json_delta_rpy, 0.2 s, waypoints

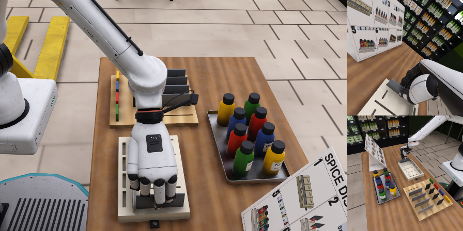R 552 -295 916, 0 -4 -100, 16 -99 4, 0, tips 21 57 177, 33 77 178, 10 75 177, -14 61 79, -31 59 72. Base. Camera 534 -839 1644, 5 76 -65, 100 -1 6

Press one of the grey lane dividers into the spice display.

{"arm": {"position": {"x": -1.2, "y": -0.2, "z": -7.1}, "rotation": {"roll": 0.1, "pitch": 0.1, "yaw": -0.1}, "thumb": {"thumb_x": 0.4, "thumb_y": 26.1, "thumb_z": -10.1}, "index": {"index_x": -2.2, "index_y": -11.2, "index_z": -4.2}, "middle": {"middle_x": -2.3, "middle_y": -16.9, "middle_z": -9.7}, "ring": {"ring_x": -0.2, "ring_y": 0.4, "ring_z": -0.2}, "little": {"little_x": 0.7, "little_y": -0.1, "little_z": 0.0}}}
